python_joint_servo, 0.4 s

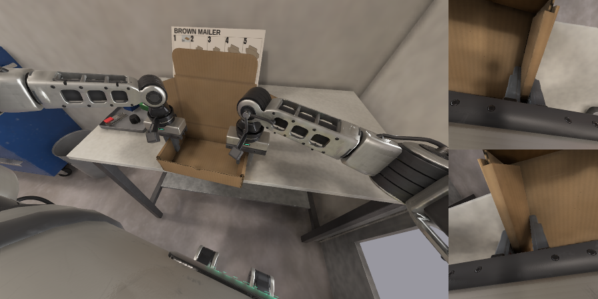R joints 71 3 -82 85 -109 95 -106, 403 65 877, 0 1 -100, -11 99 1, 22. L joints 91 70 -106 116 84 -76 52, 378 308 877, 1 0 -100, -10 100 0, 9. Torso joints 405. Base. Head 20 50. Camera 112 26 1274, 61 22 -77, 34 -94 0
right.servo_j([1.242, 0.051, -1.424, 1.482, -1.905, 1.651, -1.856])
right.gripper.move(0.022)
left.servo_j([1.593, 1.227, -1.853, 2.021, 1.457, -1.328, 0.906])
left.gripper.move(0.009)
torso.move(0.405)
base.move(0.000, 0.000, 0.000)
head.move(0.347, 0.871)

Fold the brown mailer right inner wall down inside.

right.servo_j([1.245, 0.055, -1.433, 1.485, -1.910, 1.660, -1.856])
right.gripper.move(0.015)
left.servo_j([1.595, 1.227, -1.851, 2.017, 1.464, -1.333, 0.900])
left.gripper.move(0.004)
